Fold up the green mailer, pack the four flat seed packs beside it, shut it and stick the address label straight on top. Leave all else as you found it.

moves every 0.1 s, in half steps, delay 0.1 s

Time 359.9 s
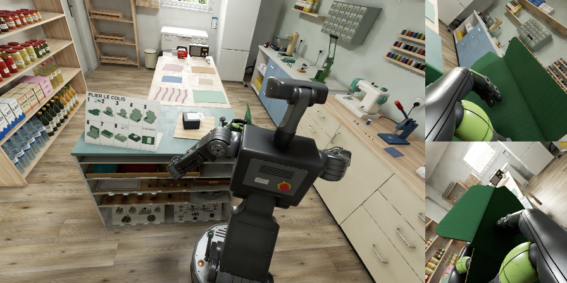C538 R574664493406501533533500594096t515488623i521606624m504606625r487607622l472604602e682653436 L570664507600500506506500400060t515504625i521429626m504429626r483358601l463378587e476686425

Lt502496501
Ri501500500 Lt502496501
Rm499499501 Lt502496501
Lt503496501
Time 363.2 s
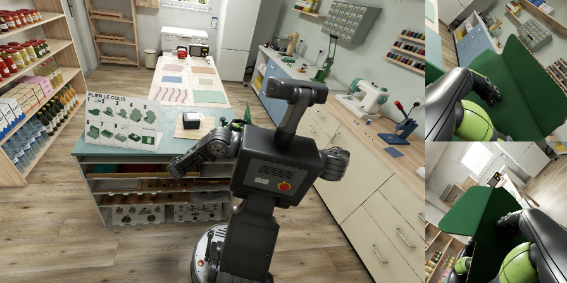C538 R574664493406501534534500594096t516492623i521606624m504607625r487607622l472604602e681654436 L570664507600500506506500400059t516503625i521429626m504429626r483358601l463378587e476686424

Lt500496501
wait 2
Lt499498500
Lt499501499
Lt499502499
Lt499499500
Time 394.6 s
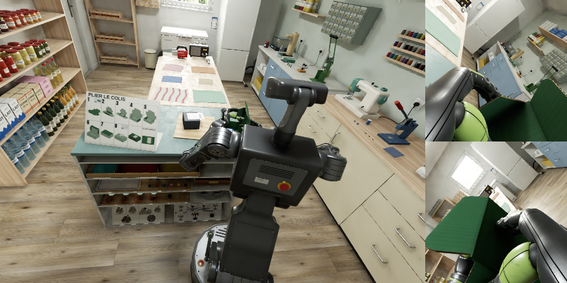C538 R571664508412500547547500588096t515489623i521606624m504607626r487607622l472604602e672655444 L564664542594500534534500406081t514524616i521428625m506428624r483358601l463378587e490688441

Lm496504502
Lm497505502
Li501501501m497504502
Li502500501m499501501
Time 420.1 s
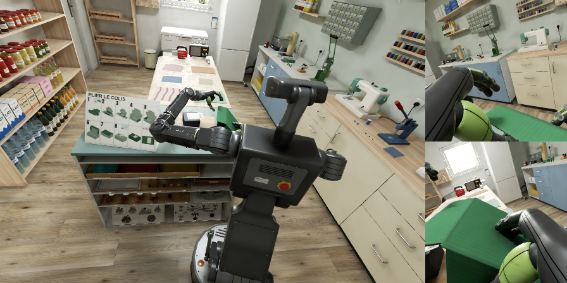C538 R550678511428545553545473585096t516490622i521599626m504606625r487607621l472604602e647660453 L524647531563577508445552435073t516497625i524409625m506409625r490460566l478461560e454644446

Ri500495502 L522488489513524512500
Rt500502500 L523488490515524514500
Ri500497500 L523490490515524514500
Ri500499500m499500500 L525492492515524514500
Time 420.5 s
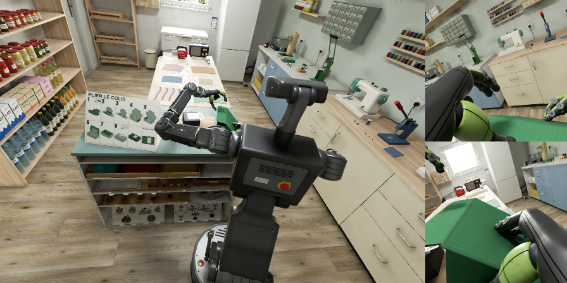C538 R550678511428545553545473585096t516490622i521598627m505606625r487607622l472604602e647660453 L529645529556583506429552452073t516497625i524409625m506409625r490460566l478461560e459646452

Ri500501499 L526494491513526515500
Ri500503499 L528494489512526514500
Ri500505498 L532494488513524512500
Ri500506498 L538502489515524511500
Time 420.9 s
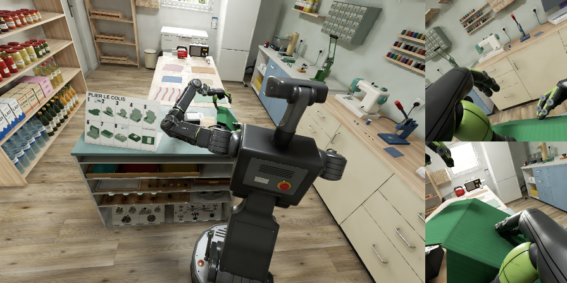C538 R550678511428545553545473585096t516491622i521598626m504606625r487607622l472604602e647660453 L534645527548588504416547472073t516497625i524409625m506409625r490460566l478461560e465645459

Ri500507497 L539512490515524511500
Ri500507497 L535516491511520509500
Ri500507497m501500500 L528512492508514506500
L516506494503508503500
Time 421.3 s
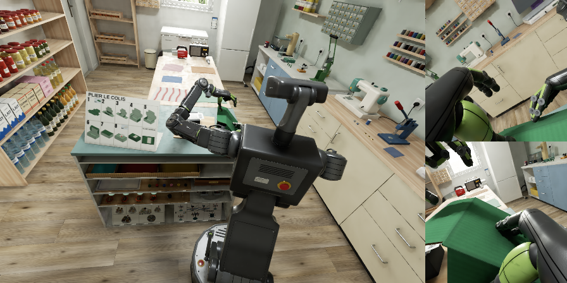C538 R550678511428545553545473585096t516491622i521602625m504607625r487607621l472604602e647660453 L541648526543590505410543490073t516497625i524409625m506409625r490460566l478461560e470646464

Ri500504498
L502496496
Rm500499501
Rt499501500
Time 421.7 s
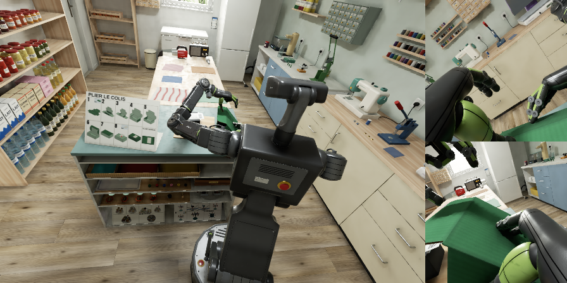C538 R549678511428545553545473585096t516491622i521602625m504607625r487607621l472604602e647660453 L542648526542591504410542491073t516497625i524409625m506409625r490460566l478461560e471647464

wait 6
Rm499498500
hold
hold
hold
Rm500498500
hold
hold
hold
Rm500498500
hold
hold
Rm500498501
hold
Rt499501500
hold
hold
hold
hold
hold
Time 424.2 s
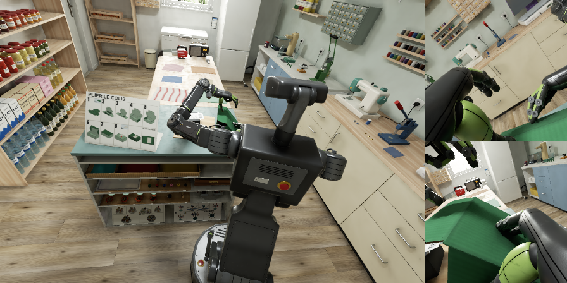C538 R550678511428545553545473585096t515491622i521602625m504606625r487607621l472604602e647660453 L542648526542591504410543490073t516497625i524409625m506409625r490460566l478461560e471647464

hold
hold
hold
Rm500497500
hold
hold
hold
Rt498500500
hold
Rm499498501
hold
hold
hold
Rt500501501
hold
hold
Rt501501500m500498501
hold
hold
hold
Rt501501500
Rm500497500
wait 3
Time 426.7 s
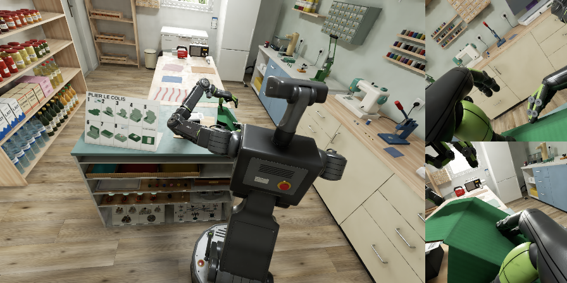C538 R550678511428545553545473585096t516491622i521603625m504606625r487607621l472604602e647660453 L542648526542591504410543490073t516497625i524409625m506409625r490460566l478461560e471647464

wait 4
Rm499497500
hold
hold
L497500497
L492504497501500502500
L486508493
L484512490500498503500
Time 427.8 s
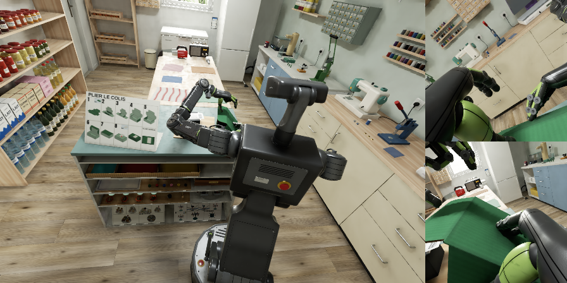C538 R550678511428545553545473585096t516491622i521603625m504606625r487607621l472604602e647660453 L541649526542591505410542491073t516497625i524409625m506409625r490460566l478461560e470647464

L484516493
Rm500497501 L487518498
L490520498
L492520497e491502492
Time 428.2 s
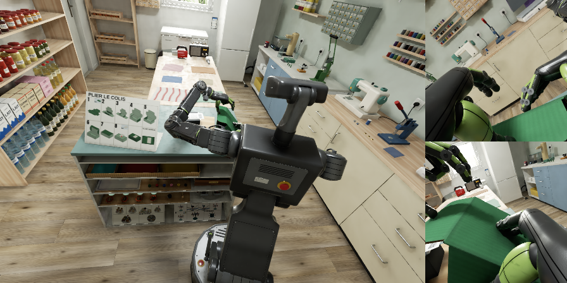C538 R549678511428545553545473585096t516491622i521603625m504606625r487607622l472604602e647660453 L537654525541591505409541490072t516496625i524409625m506409625r490460566l478461560e467648461

R506494492 L493518498t499501499
R513488484 L497516500
R523494478500500506500t500498501m500501500 L500508500
R532506476500498513500t499496501m500502500 Lt499502500
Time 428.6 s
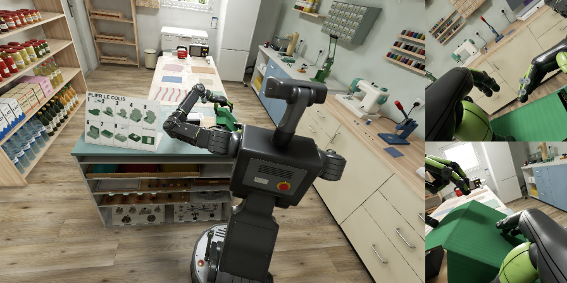C538 R552678508427544553546474585096t516491623i521603625m504604626r487607622l472604602e650661452 L535657525541591505409541490071t516496624i524409625m506409625r490460566l478461560e466648460

R537520479500498516500 Lt499502500
R540530485500498518500
R538536492500498521500 Lt498502500
R533540495498498523500
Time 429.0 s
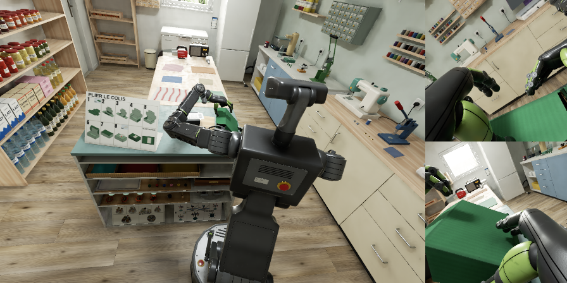C538 R560683505421534551548481586096t515488623i521603625m504606626r487607622l472604602e659667445 L536657525541591505409541490072t515497624i524409625m506409625r490460566l478461560e466648460

R526542496500498524500e518528466
R519542497500498524500
R504534502500500516500
R492522506500500506500
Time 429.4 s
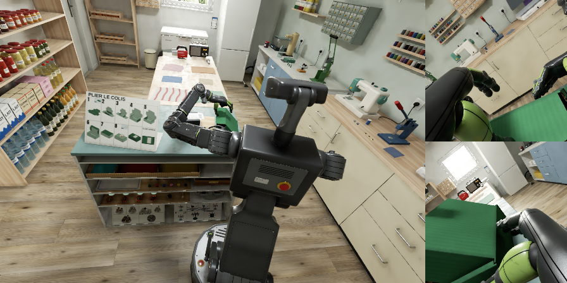C538 R563692505416522550549489586096t515488623i521603625m504606626r487607622l472604602e661673438 L536657525541591505409541490073t515497624i524409625m506409625r490460566l478461560e466648460

R491508505
R497502500 Lt500501500
hold
hold
hold
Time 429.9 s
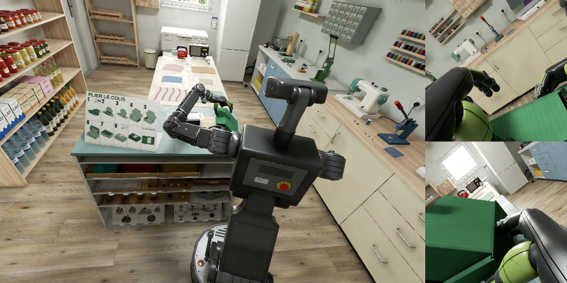C538 R562694506416522550549489587096t515488623i521603625m504606626r487607622l472604602e660674438 L536657525541591505409541490073t514498624i524409625m506409625r490460566l478461560e466648460

L502498496
R502496499
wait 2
R503498497 L500510497t501500500
L497522497
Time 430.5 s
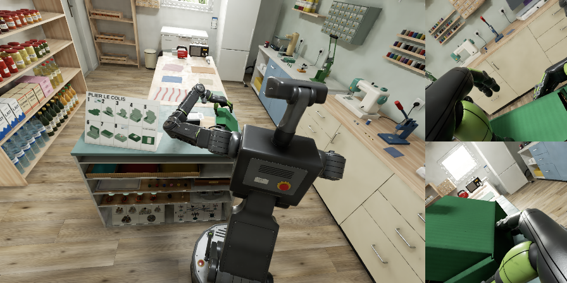C538 R562693506416522550549489587096t515488623i521603625m504606626r487607622l472604602e660673438 L535658525541591505409541490073t514498624i524409625m506409625r490460566l478461560e466649459

L500532497501500502500
L503538497
R502498499 L504538499500500503500t502500500
L503538500t502499500
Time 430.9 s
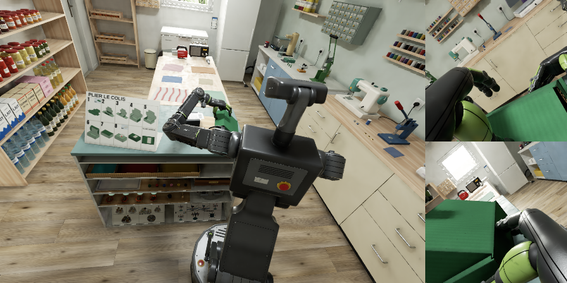C538 R562694506416522550549489587096t515488623i521603625m504606626r487607622l472604602e660673438 L535666525539592505409539490075t514499624i524409625m506409625r490460566l478461560e466651458

L507534499500500503500t502498500
L510532499500500503500
L514526498500500503500t501496501
Ri501503499 L517522496500500503500t501495501
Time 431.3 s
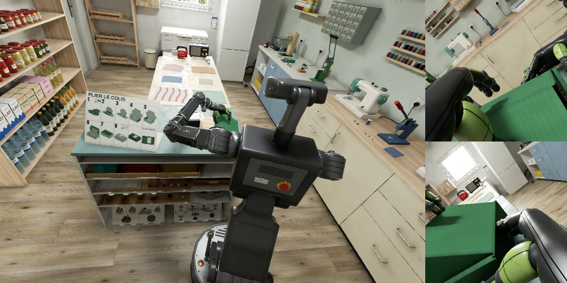C538 R562694506416522550549489586096t515488623i520604625m504606626r487607622l472604602e660673438 L536673526537593505408537490076t515501624i524409625m506409625r490460566l478461560e467654458

L522516495500500503500
L521510497500500503500t501493501
L516504497500500503500t501492501
hold
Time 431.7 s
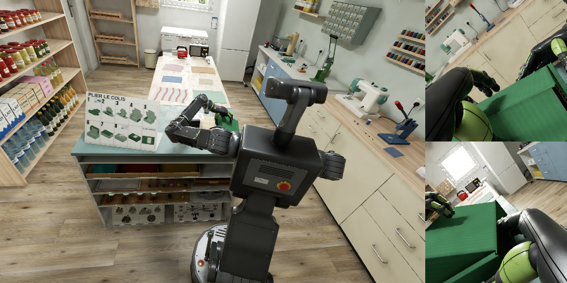C538 R562694506416522551549489586096t515488623i521608623m504606626r487607622l472604602e660673438 L539676525534594504407534490076t515500624i524409625m506409625r490460566l478461560e469655459

Ri501499501 Lt501492501
Lt501492501
Ri502498501m500500499 Lt501492500
Ri502497501 Lt501492500
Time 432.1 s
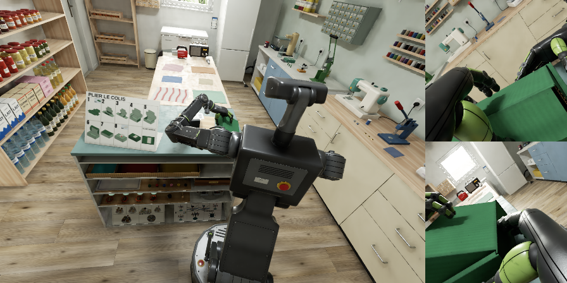C538 R562694506417522551550489586096t515488623i521609623m504607625r487607622l472604602e660673438 L539676525534594504406534490074t515498624i524409625m506409625r490460566l478461560e469655459

Ri501496502
Ri501495502
hold
Ri501495502m500500501
Ri501494502
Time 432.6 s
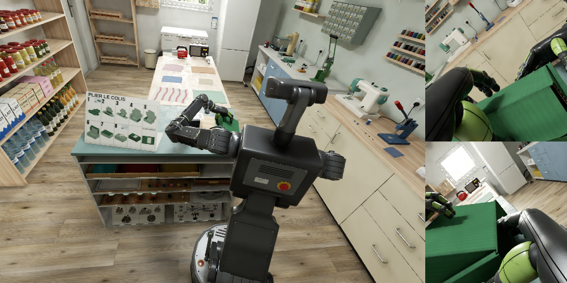C538 R563694506417522551550489586096t515488623i521608623m504607625r487607622l472604602e660674438 L539676525534594504406534490072t515496624i524409625m506409625r490460566l478461560e469655459

L510502497501500502500
L515506495502500506500
Ri501494502 L517508496501500507500
L517508496499500508500
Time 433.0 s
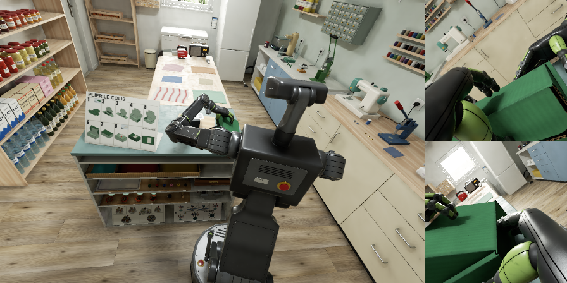C538 R563694506417522551550489586096t515488623i521607624m504607626r487607622l472604602e660674438 L541678525530595505405530490071t515496624i524409625m506409625r490460566l478461560e469655459

Ri501493503 L515510495499500508500t502496501
L509510495501500507500t502496501
L506510495501500507500
L505510496501500507500
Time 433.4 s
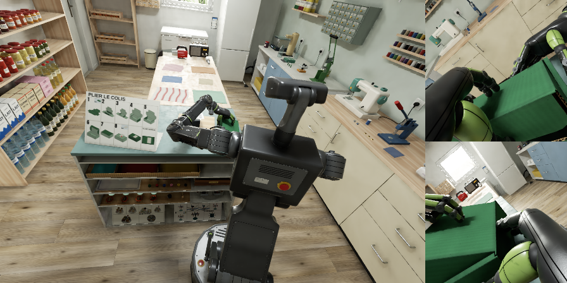C538 R563694506417522551550489586096t515488623i521604625m504607626r487607622l472604602e660674438 L542680525523597505403524489073t515497625i524409625m506409625r490460566l478461560e470654461

L503510497
Ri501497501 L502510496
L502508496
Ri501498501 L503504497500500503500m500502500
